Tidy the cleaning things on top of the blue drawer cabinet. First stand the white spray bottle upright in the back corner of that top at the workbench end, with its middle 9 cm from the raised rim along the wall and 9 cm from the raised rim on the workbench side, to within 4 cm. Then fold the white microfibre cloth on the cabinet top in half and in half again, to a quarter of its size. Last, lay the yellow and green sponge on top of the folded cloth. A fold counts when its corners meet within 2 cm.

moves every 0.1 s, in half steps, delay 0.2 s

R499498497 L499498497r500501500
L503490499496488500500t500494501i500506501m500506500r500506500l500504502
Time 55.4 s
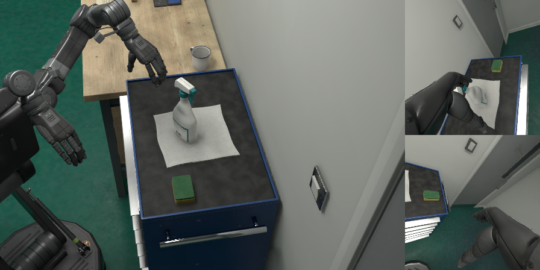C548 R411763476500600500583500444096t515488623i521606624m504606625r487607622l472604602e339731430 L457768558500600500417500556096t515512623i521394624m504394625r487393622l472396602e399763624

L508476501487468499500t500489501i500511501m500512500r500512500l500509504
R499500497 L516472503484452497500t500488501i500512501m500512500r500512500
L526480505481446498500t500487500i500512500m500512500r500512500
L535494504481446498500t500488500i500511500m500512500r500512500l501506503
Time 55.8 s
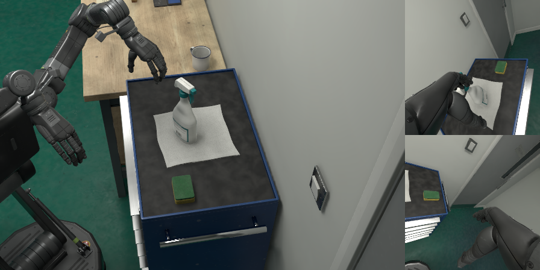C548 R411763476500600500583500444096t515488623i521606624m504606625r487607622l472604602e339731430 L459765558501600493409504540082t515502624i521405626m504404625r488404622l472403606e397761624

L543500505481446498500t500489500i500510500m500511500r500511500l501510503
L548504505481446498500t500490500i500504500m500503500r500506500
L550504506481446498500t500499500m500501500r500501500l500505501
L550504506481448498500t500496500i500503500m500502500r500501500l500503500
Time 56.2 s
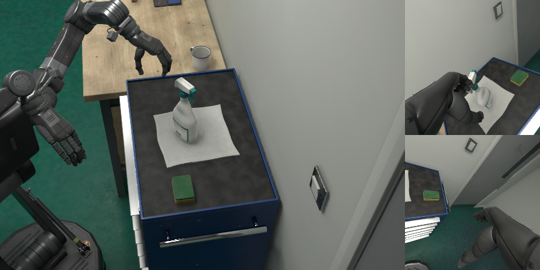C548 R411763476500600500583500444096t515488623i521606624m504606625r487607622l472604602e339731430 L467765559506598481400507503057t515488624i521417626m504416625r488417622l473413609e396757623

L550504506481446498500t501485498i500510499m500507499
L548504505481446498500t500498500i500501500m500501500
L548504505482446497500t500504500i500498500m500501500
L548504505482446497500m500498500
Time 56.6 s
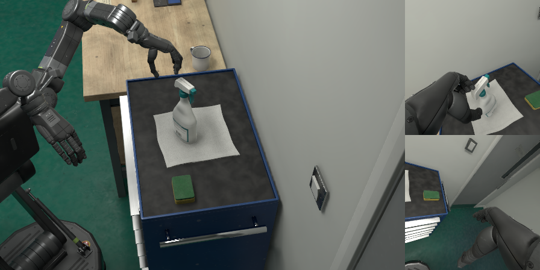C548 R411763476500600500583500444096t515488623i521606624m504606625r487607622l472604602e339731430 L477766561516595472406505466042t516479624i521423625m504420625r488418622l473416609e396751619

L550504506481446498500i500499500
L538502503486460498500
L518500499492480499500
hold
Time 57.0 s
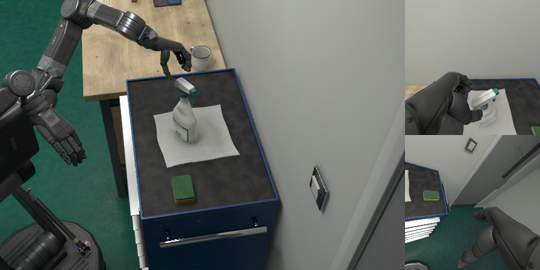C548 R411763476500600500583500444096t515488623i521606624m504606625r487607622l472604602e339731430 L488767562528591468424500435054t515487624i521419625m504418625r488418622l473416609e398744612

hold
hold
hold
hold
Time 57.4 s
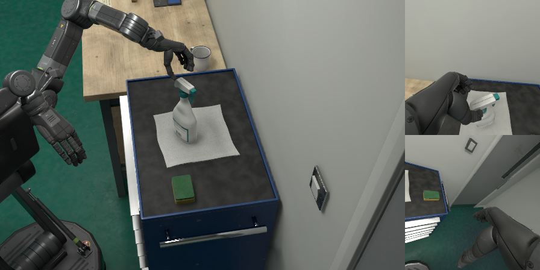C548 R411763476500600500583500444096t515488623i521606624m504606625r487607622l472604602e339731430 L488767562528590468425500434054t515487624i521419625m504418625r488418622l473416609e398744612

hold
L498496495
hold
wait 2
L502516496
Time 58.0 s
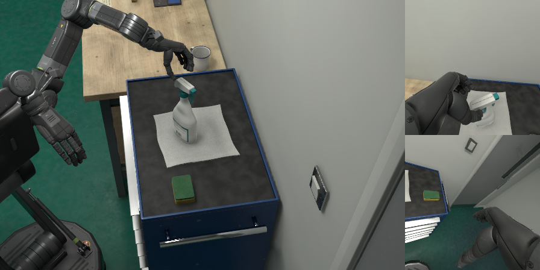C548 R411763476500600500583500444096t515488623i521606624m504606625r487607622l472604602e339731430 L487767562528591468425500434054t515487624i521419625m504418625r488418622l473416609e398744612

L505536493502502501500
L508548491
L509546489500502500500
L507546488500502500500
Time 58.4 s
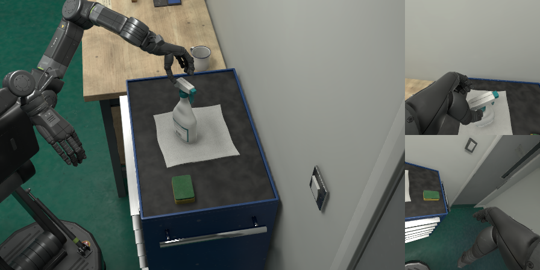C548 R411763476500600500583500444096t515488623i521606624m504606625r487607622l472604602e339731430 L488772561527591469424500435054t515487624i521419625m504418625r488418622l473416609e400746613

L506542492500504500500
L503526493
hold
L499498497
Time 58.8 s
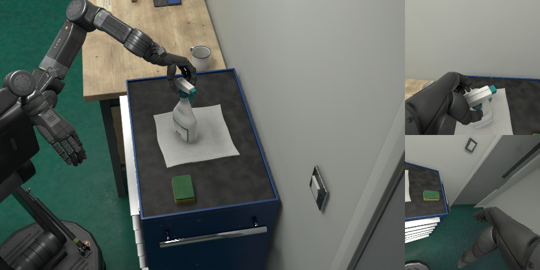C548 R411763476500600500583500444096t515488623i521606624m504606625r487607622l472604602e339731430 L490781559527591468423500436054t515487624i521419625m504418625r488418622l473416609e402749614

Lt500497500i500503500m500502500r500503500l500503500
Lt500495500i500505500m500504500r500505500l500505500
Lt500495500i500505500m500504500r500505500
Lt500496500i500505500m500505500r500505500l500505500
Lt500496500i500505500m500504500r500505500l500505500
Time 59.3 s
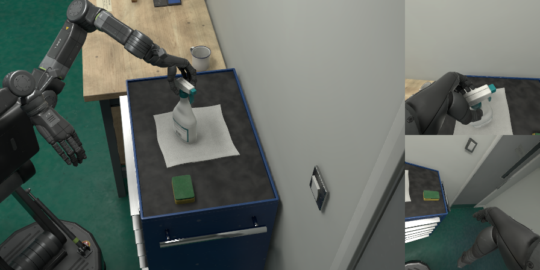C548 R411763476500600500583500444096t515488623i521606624m504606625r487607622l472604602e339731430 L490781559527591468423500436046t515483624i521423625m504422625r488422622l473421609e402749614

Li500505500m500504500r500505500l500505500
Lt500496500i500505500m500504500r500505500l500505500
Lt500496500i500505500m500504500r500505500l500505500
Lt500496500i500505500m500504500r500505500l500505500
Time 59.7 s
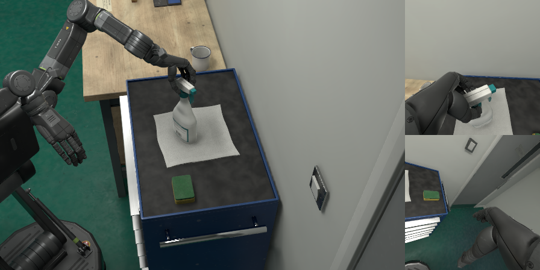C548 R411763476500600500583500444096t515488623i521606624m504606625r487607622l472604602e339731430 L490781559527591468423500436038t515480624i521428625m504426625r488427622l473426609e402749614

Lt499496500i500505500m500504500r500505500l500505500
Lt499496500i500505500m500504500r500505500l500505500
Lt500496500i500506500m500504500r500505500l500505500
Lt500501500i500506500m500504500r500505500l500505500
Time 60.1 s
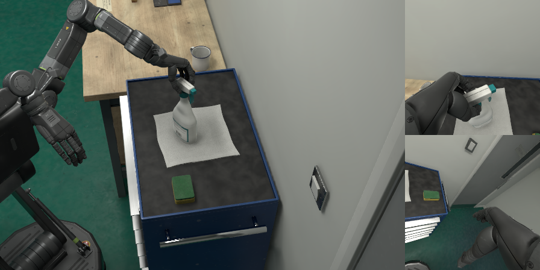C548 R411763476500600500583500444096t515488623i521606624m504606625r487607622l472604602e339731430 L490781559527591468423500436028t515476624i521435626m504431625r488434622l473432609e402749614

Lt500501500i500506500m500504501r500505500l500505500
Li500501500m500504501r500505500l500505500
Lm500505500r500505500l500505500
Lm500506499r500506500l500505500
